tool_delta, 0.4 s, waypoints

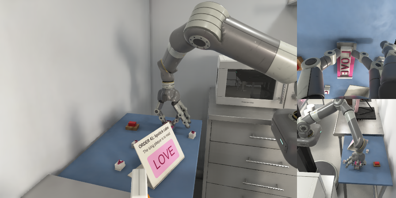R 97 409 928, 3 100 -1, 92 -4 -39, 27, tips 0 -28 175, 30 95 176, 0 23 177, -30 103 174. Base. Camera 454, -1 30 95, 100 2 0

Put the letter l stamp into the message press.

R500500493500500500509t500496500i500507497m500505500r500507496 B500500500
